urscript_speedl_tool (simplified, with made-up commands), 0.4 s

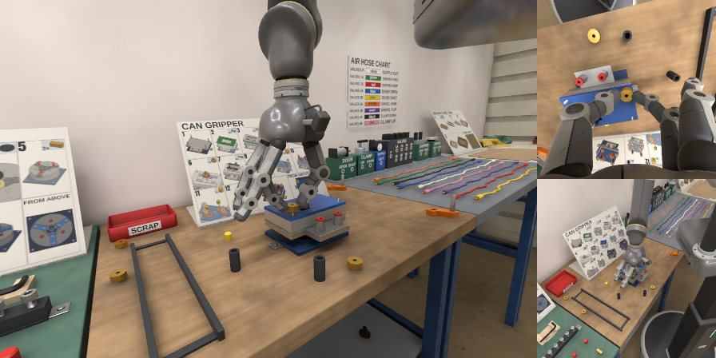R 36 135 429, -3 100 -1, -95 -3 -32, 18, tips 0 -22 176, 30 102 174, 0 20 178, -30 94 177. Base. Camera 241, -1 22 98, 100 6 0

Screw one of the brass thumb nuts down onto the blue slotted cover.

speedl(in_tool([0.000, 0.000, 0.007, 0.00, 0.00, 0.00]), a=5)
rq_move(251)
set_thumb([0.000, 0.000, 0.000])
set_index([0.000, 0.000, 0.000])
set_middle([0.000, 0.000, 0.000])
set_ring([0.000, 0.000, 0.000])
set_base([0.000, 0.000, 0.000])
